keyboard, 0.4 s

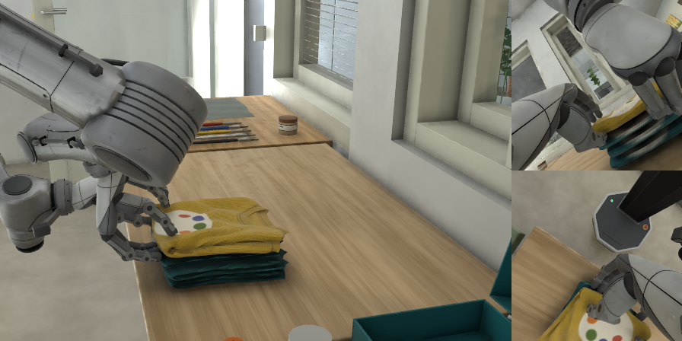R -151 449 930, 78 59 19, -57 81 -14, 30, tips 15 28 134, 25 74 135, 7 74 135, -11 74 131. L -180 446 1051, 79 59 19, -57 81 -14, 28, tips 15 -30 134, 25 -73 135, 7 -73 135, -12 -73 132. Base. Camera 532, 0 33 94, 100 -1 0

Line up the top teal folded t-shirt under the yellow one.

R> a13 r1 s4 thumb 0 1 0 index 0 -1 0 ring 0 -2 0 L> a12 r1 s4 z15 thumb 0 2 0
